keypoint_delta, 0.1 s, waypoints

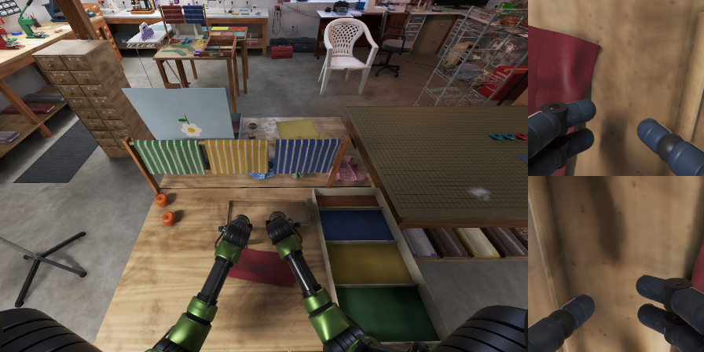R 53 834 412, 0 99 10, 1 10 -99, 30, tips 0 -24 145, 12 23 147, -12 23 146. L -86 835 397, 0 99 11, 0 -11 99, 30, tips 0 24 145, 12 -23 146, -12 -23 146. Base. Head 0 48. Camera 881, 0 74 67, 100 0 0

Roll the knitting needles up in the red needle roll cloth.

R500500499500499504499500495t500500500i500500500m500501500 L500500499500499504500500495t500500500i500498500m500498500 B500500500 E499500
